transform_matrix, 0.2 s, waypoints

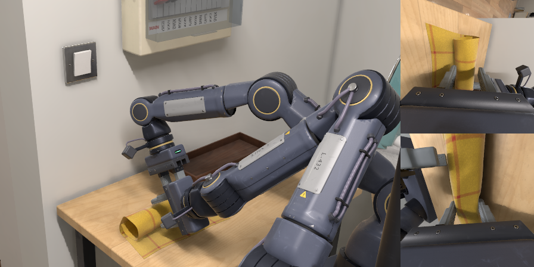R 492 16 45, -55 1 -84, 84 -1 -55, 46. L 451 106 63, 81 0 -58, 58 0 81, 46. Base. Camera -320 760 722, 65 -64 -42, -69 -72 4
right matrix: 0.009 0.836 -0.548 0.492 1.000 -0.006 0.006 0.016 0.001 -0.548 -0.836 0.045; gripper: 0.046
left matrix: 0.002 0.584 0.812 0.451 1.000 0.003 -0.004 0.106 -0.005 0.812 -0.584 0.063; gripper: 0.046
base: 0.000 0.000 0.000

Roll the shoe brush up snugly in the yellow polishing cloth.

right matrix: 0.008 0.836 -0.548 0.492 1.000 -0.006 0.005 0.017 0.001 -0.548 -0.836 0.045; gripper: 0.036
left matrix: 0.001 0.588 0.809 0.449 1.000 0.003 -0.003 0.107 -0.004 0.809 -0.588 0.064
